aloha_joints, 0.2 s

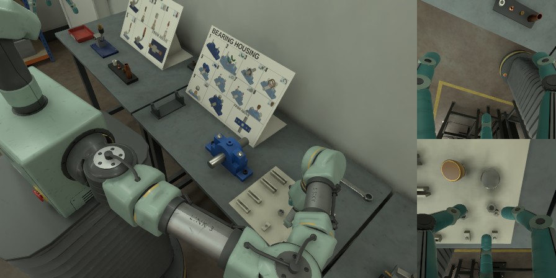R joints 86 89 -92 104 -123 102 -65, 354 -536 53, 0 0 -100, -66 -75 0, 58, tips 0 -43 147, 29 17 147, -30 17 147. L joints 155 70 -132 80 -135 149 -104, 379 554 325, 0 0 -100, 65 -76 0, 142, tips 0 82 147, 71 -41 147, -71 -41 147. Torso joints 355. Base. Camera -93 -565 792, 52 41 -75, 62 -78 0
[2.697, 1.221, -2.301, 1.405, -2.355, 2.594, -1.817, 1.00, 0.000, 0.082, 0.147, 0.071, -0.041, 0.147, -0.071, -0.041, 0.147, 1.496, 1.550, -1.600, 1.819, -2.147, 1.772, -1.129, 0.41, 0.000, -0.043, 0.147, 0.029, 0.017, 0.147, -0.030, 0.017, 0.147, 0.355, 0.000, 0.000, 0.000]

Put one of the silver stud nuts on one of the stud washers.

[2.696, 1.221, -2.301, 1.404, -2.355, 2.594, -1.817, 1.00, 0.000, 0.082, 0.147, 0.071, -0.041, 0.147, -0.071, -0.041, 0.147, 1.441, 1.537, -1.632, 1.804, -2.120, 1.659, -1.078, 0.34, 0.000, -0.036, 0.146, 0.026, 0.015, 0.146, -0.027, 0.015, 0.147, 0.355, 0.000, 0.000, 0.000]
